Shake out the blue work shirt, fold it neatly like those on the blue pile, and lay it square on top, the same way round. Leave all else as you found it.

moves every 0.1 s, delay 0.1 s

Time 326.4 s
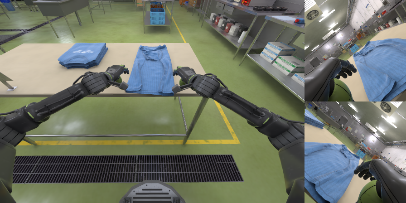C548 R533597371488586550481449584077t515501624i521593625m504593625r488594622l472593608e606583285 L463597376513586550479551417077t515499624i521407626m504407625r487407622l472406607e390577288 E500547

R488525495505499501500t500493500i500506500m500507500r500507500l500507497 L508525500505502499500t501507500i500494500m500493500r500493500l500494497
R492518497504499500500i500504500 L505518499504501499500
R495508498 L503508499l500498499
hold
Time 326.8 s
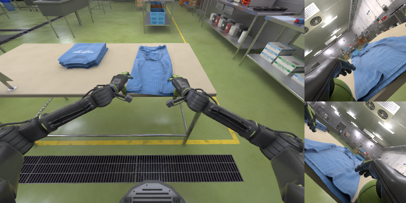C547 R528607369486582555480443580093t515493624i521601625m504600625r488601622l472601604e603593281 L467607376515582555478557421093t515507624i521399626m504399626r487399622l472400605e392585285 E500547

hold
R501499499
hold
L500499499
R500501500 L500501499
R500505500 L500505500
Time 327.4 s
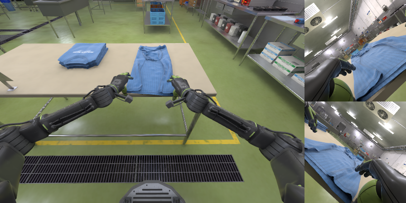C547 R528608369486582555480443579093t515493624i521601625m504601625r488602622l472601604e603594281 L467607377515582555478557421093t515508624i521399626m504399626r487398622l472399604e392586285 E500547

R499510501e499503499 L499510500
R499516501e498505498 L499516500
R499518502 L499518501
R499519502 L498518501
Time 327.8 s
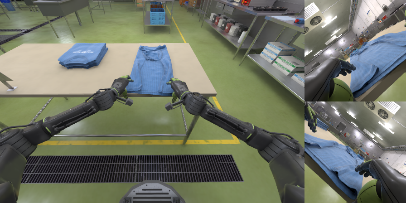C547 R527613370486582555480443580094t515493624i521601625m504601625r488602622l472601604e602595280 L466613377515582555478557421093t515508624i521399626m504399626r487398622l472399604e393588284 E500547

R499516501 L499516500
R499512500 L499512500
R499507500 L500507500
L500503499
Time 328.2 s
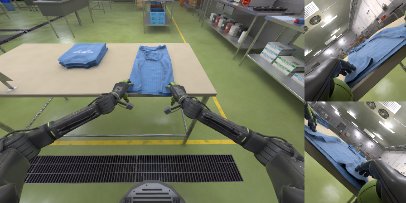C547 R527620371486582555480443580094t515493624i521601625m504601625r488602622l472601604e600599279 L466620378515582555478557421093t515508624i521399626m504399626r487398622l472399604e394592283 E500547

hold
Ri500499500
Rm501500500
hold
Li500501500
R501499498i500498501 L501499496i500501499
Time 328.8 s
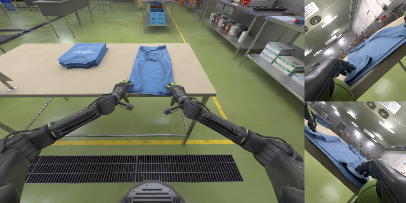C547 R527620371486582556480443579094t515493624i521602625m504602625r488602622l472601604e600599279 L466620378515582555478557421094t515508624i521399626m504398625r487398622l472399604e394592283 E500547

R503499495 L502499492
R504499492m500499501 L503499487m501501500
R505499490 L504499484e495500495
R505500489 L505499483e495500495
